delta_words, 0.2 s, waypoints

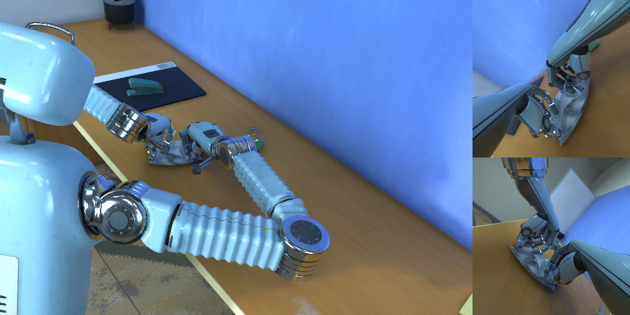R -54 733 1029, -13 96 24, -45 -27 85, 0, tips 16 83 124, 24 100 126, 6 99 126, -11 97 123, -28 100 106. L -146 731 1034, -11 99 8, -30 4 -95, 16, tips 15 -60 128, 26 -106 128, 5 -79 114, -11 -78 110, -23 -80 98. Camera 750, 5 58 81, 100 -9 0

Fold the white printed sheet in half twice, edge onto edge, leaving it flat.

R right 1 down 2 away 1 tipaway 0t501502499i500500500m500499500r500500500l500500500 L left 1 down 5 near 1 tipnear 6 tipleft 2 close 7t501497499i499509499m500499501r500500500l500500500
